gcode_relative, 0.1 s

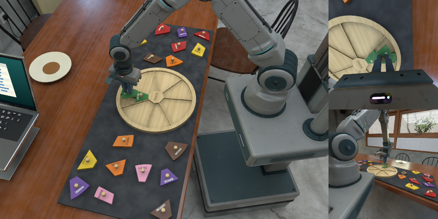R 561 -141 809, 0 0 -100, 86 -50 0, 11. Base. Camera 499 556 1661, -7 -56 -82, -99 13 -1

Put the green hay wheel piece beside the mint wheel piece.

G91 G1 X5.8 Y3.3 Z-2.3 A0.1 B0.3 C1.9 S0.0
